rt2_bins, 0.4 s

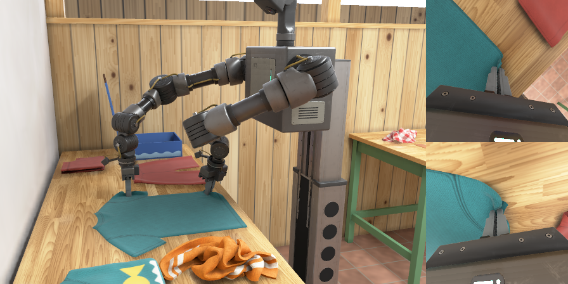R 598 -221 15, 0 0 -100, -1 -100 0, 4. L 287 -150 17, 15 -27 -95, -87 -49 1, 4. Base. Camera 675 1298 590, -26 -93 -24, -96 27 0

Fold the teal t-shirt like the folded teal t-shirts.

0 128 133 143 130 122 128 250 128 131 134 117 133 163 248 128 128 128
